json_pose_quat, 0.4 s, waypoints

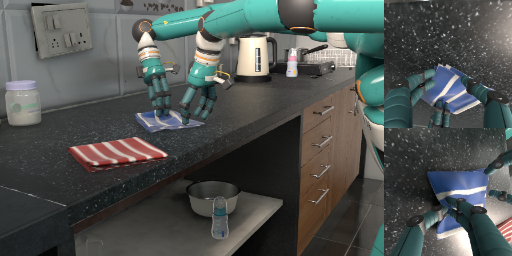R 519 -429 865, -12 38 -92, -26 88 40, 0, tips 0 -7 146, 12 6 147, -12 4 147. L 449 -325 869, 15 -29 -94, 75 65 -8, 48, tips 0 33 145, 12 -32 146, -12 -32 147. Camera 682 699 1078, -21 -95 -22, -98 22 -1
{"right": {"position": [0.519, -0.429, 0.865], "rotation": [0.031, 0.142, -0.969, -0.201], "gripper": 0.000, "thumb": [0.000, -0.007, 0.146], "index": [0.012, 0.006, 0.147], "middle": [-0.012, 0.004, 0.147]}, "left": {"position": [0.449, -0.325, 0.869], "rotation": [0.129, 0.402, 0.900, -0.105], "gripper": 0.048, "thumb": [0.000, 0.033, 0.145], "index": [0.012, -0.032, 0.146], "middle": [-0.012, -0.032, 0.147]}}

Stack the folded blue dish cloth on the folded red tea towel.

{"right": {"thumb": [0.000, 0.025, 0.124], "index": [0.012, -0.021, 0.132], "middle": [-0.012, -0.022, 0.132]}, "left": {"position": [0.453, -0.327, 0.857], "rotation": [0.129, 0.409, 0.896, -0.110], "gripper": 0.050, "thumb": [0.000, 0.034, 0.146], "index": [0.012, -0.033, 0.146], "middle": [-0.012, -0.033, 0.147]}}
